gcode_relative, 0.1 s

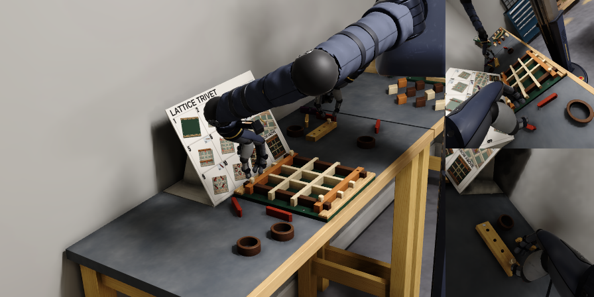R 320 -372 58, 0 0 -100, 100 5 0, 22, tips 15 28 124, 23 66 126, 6 65 126, -10 40 66, -22 39 60. L 413 308 142, 0 0 -100, 37 93 0, 23, tips 15 -28 124, 24 -66 126, 6 -66 126, -10 -40 66, -21 -39 59. Base. Camera -2 1783 866, 29 -87 -39, -95 -29 -6

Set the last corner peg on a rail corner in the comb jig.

T1 G91 G1 X0.1 Y0.0 Z-1.6 A0.0 B0.0 C0.0 S22.2
T2 G91 G1 X0.0 Y0.0 Z0.0 A0.0 B0.0 C0.0 S23.7
